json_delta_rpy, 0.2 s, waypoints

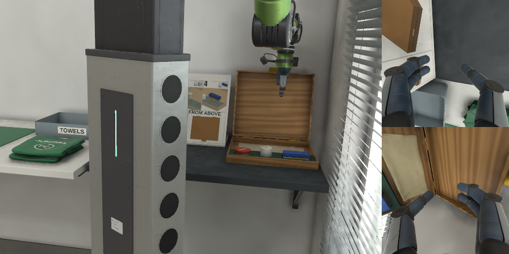R 582 5 243, 45 29 -84, 71 46 54, 45, tips 0 -32 146, 12 31 147, -12 31 147. L 244 400 87, 17 12 -98, -85 -48 -20, 59, tips 0 39 145, 12 -38 147, -12 -38 147. Base. Camera -748 -755 429, 72 65 -23, 68 -74 3

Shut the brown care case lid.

{"right": {"position": {"x": 34.8, "y": 44.9, "z": 52.4}, "rotation": {"roll": 5.7, "pitch": -8.5, "yaw": -0.4}, "thumb": {"thumb_x": 0.0, "thumb_y": -0.2, "thumb_z": 0.0}, "index": {"index_x": 0.0, "index_y": 0.4, "index_z": 0.0}, "middle": {"middle_x": 0.0, "middle_y": 0.1, "middle_z": 0.0}}, "left": {"position": {"x": 0.1, "y": 0.0, "z": -0.1}, "thumb": {"thumb_x": 0.0, "thumb_y": 0.3, "thumb_z": 0.0}, "index": {"index_x": 0.0, "index_y": 0.3, "index_z": 0.0}, "middle": {"middle_x": 0.0, "middle_y": 0.3, "middle_z": 0.0}}, "base": {"forward": 0.0, "left": -0.1, "turn_left": 0.0}}
